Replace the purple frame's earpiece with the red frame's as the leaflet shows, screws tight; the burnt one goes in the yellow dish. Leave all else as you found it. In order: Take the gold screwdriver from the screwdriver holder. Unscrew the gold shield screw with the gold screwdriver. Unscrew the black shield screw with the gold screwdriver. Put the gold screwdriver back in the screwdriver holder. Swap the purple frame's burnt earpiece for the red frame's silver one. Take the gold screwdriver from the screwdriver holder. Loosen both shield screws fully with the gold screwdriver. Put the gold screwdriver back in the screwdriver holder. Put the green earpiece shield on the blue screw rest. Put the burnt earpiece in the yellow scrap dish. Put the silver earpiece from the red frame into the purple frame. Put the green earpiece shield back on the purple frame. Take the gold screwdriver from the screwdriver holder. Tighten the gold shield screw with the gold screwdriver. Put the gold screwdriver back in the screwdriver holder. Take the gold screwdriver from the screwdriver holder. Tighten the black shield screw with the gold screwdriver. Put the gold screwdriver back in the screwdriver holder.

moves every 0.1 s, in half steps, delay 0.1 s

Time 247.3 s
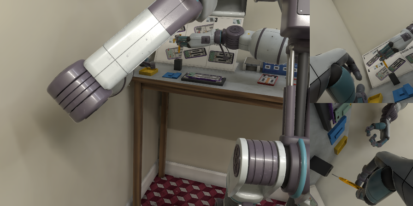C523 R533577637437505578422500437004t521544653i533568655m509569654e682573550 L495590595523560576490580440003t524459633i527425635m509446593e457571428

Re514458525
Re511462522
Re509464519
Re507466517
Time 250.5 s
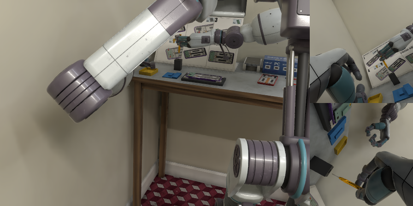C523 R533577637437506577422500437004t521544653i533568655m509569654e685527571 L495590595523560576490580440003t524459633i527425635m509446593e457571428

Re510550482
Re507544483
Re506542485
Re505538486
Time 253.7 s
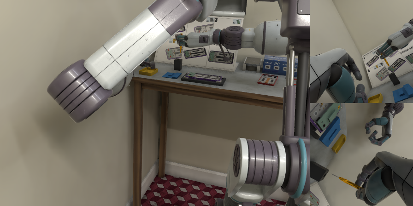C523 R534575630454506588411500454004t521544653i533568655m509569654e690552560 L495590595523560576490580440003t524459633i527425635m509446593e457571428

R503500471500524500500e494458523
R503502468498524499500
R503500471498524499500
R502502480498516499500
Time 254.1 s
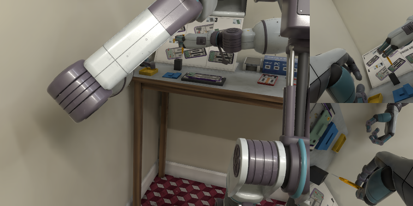C523 R536575625468506595405500468004t521544653i533568655m509569654e688546564 L495590595523560577490580440003t524459633i527425635m509446593e457571428

hold
hold
hold
R501502484500512500500 L509500509502502497500
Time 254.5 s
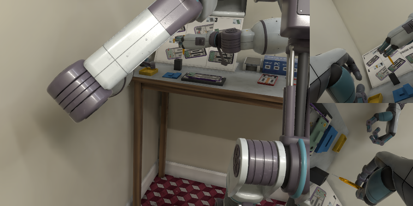C523 R536576623473507596404500473004t521544653i533568655m509569654e687546565 L495590595523560576490580440003t524459633i527425635m509446593e457571428

R502504470500522500500 L518498520506504495500
R502506462500526500500 L523500526507504493500
R505506465500528500500 L527500528507506490500
R506508463500530500500e461534497 L530500531508506489500
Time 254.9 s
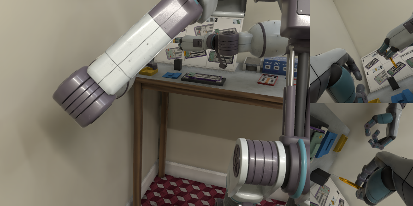C523 R537576618487507599401500487004t521545653i533568655m509569654e683549564 L499590600527556578492582444003t524459633i527425635m509446593e459576431

R504506463500530500500 L534500531510506490500
R502506462500528500500 L536502532509506491500
R502510462497528500500 L534502536509506491500
R501510464499526502500 L534502536507504490500
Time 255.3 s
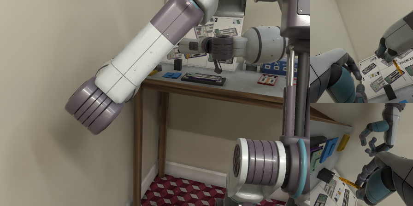C523 R540578610508508599400500508004t521545653i533568655m509569654e675557563 L507590607535549580496586449003t524459633i527425635m509446593e464584439

R500510466500526500500e448540488 L535504537507504490500
R498510467500526500500 L535506534509506491500
R495508469500524500500 L533510533507504493500e535540537
R495510469500522500500 L530514531506504492500
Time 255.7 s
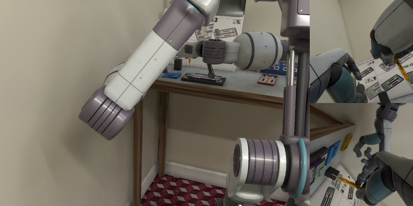C523 R540581602528509596404500528004t521545653i533568655m509569654e662568559 L515591616541541582501589455003t524459633i527425635m509446593e472595450

R495512469500522500500 L527514528505504493500
R495514472500520500500 L523514523503504495500
R494514477500516500500e460520487 L518514520503502495500
R498510486500510500500 L511508512
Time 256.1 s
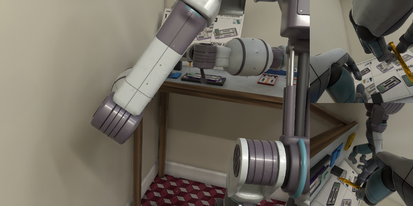C523 R540584596541509591409500541004t521545653i533568655m509569654e653574556 L520594621545536582504591458003t524459633i527425635m509446593e477601456

hold
hold
hold
R501502498502498501500
R502506497505494503500
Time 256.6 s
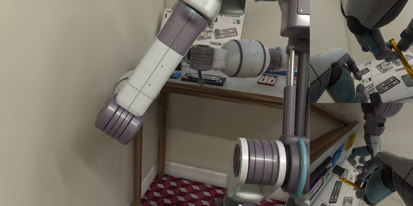C523 R540584595542509590409500542004t521545653i533568655m509569654e652575555 L521594622545536582504591458003t524459633i527425635m509446593e478601456

R504508498
R502506501
R499506502
R499506502
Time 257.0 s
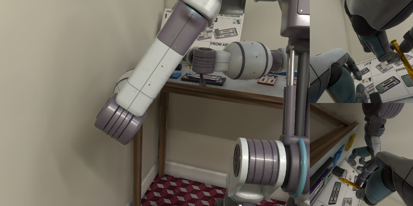C523 R541585595540508591408497540004t521545653i533568655m509569654e654575555 L521594622545536582504591458003t524459633i527425635m509446593e478601456

hold
hold
hold
R500502500
hold
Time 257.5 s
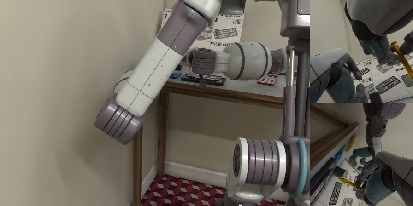C523 R540586595540508591408497540004t521545653i533568655m509569654e654575555 L521594622545536582504591458003t524459633i527425635m509446593e478601456

R500502500
R500504500t502514496m499494497
R498506499
hold
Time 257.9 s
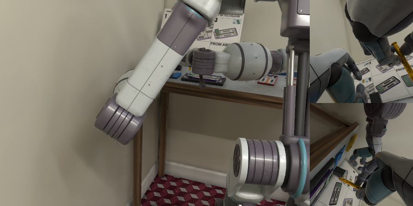C523 R540587595540508591408497540004t521545653i533568655m509569654e654576555 L521594621545536582504591458003t524459633i527425635m509446593e478601456

hold
hold
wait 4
R498502499
hold
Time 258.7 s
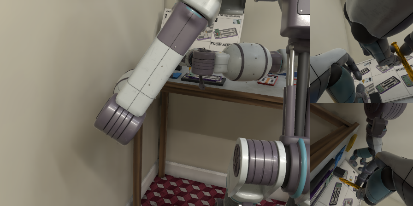C523 R540587595540507591408497540004t520544653i533568655m509569654e654576555 L521594621545536582504591458003t524459633i527425635m509446593e478601456

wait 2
R502500501
hold
R499498502
hold
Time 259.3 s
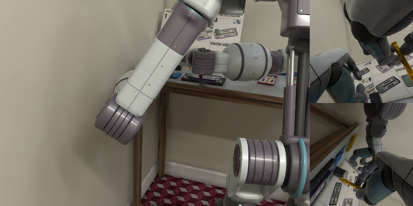C523 R540587595540508591408497540004t521544653i533568655m509569654e654576555 L521594621545536582504591458003t524459633i527425635m509446593e478601456

R500498500
hold
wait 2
R500502500
hold
